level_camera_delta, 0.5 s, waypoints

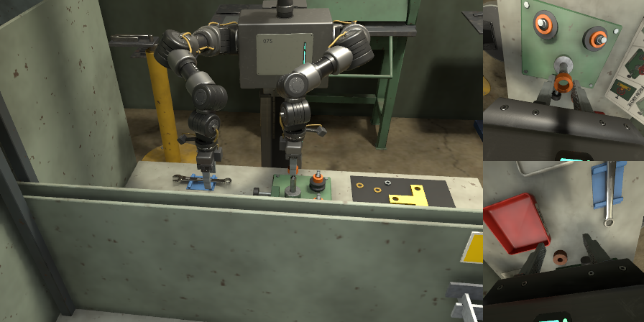R -138 870 1076, 0 100 0, 14 0 99, 72. L 133 852 1089, 0 100 0, -14 0 -99, 33. Camera 1019, -2 60 80, 100 4 0

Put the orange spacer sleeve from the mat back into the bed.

R500500500 L502521501500500500467
